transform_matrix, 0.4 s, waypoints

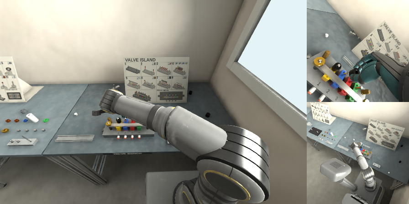R 381 286 126, 1 0 -100, 100 0 1, 16, tips 13 25 105, 18 53 105, 4 54 105. Base. Camera 21 157 551, 72 -2 -69, -3 -100 0
matrix: 0.005 1.000 0.008 0.381 1.000 -0.005 0.000 0.286 0.000 0.008 -1.000 0.126; gripper: 0.016; thumb: 0.013 0.025 0.105; index: 0.018 0.053 0.105; middle: 0.004 0.054 0.105
base: 0.000 0.000 0.000

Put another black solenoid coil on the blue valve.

matrix: 0.005 1.000 0.008 0.383 1.000 -0.005 0.000 0.303 0.000 0.008 -1.000 0.115; gripper: 0.001; thumb: 0.014 0.036 0.102; index: 0.017 0.047 0.103; middle: 0.004 0.050 0.103
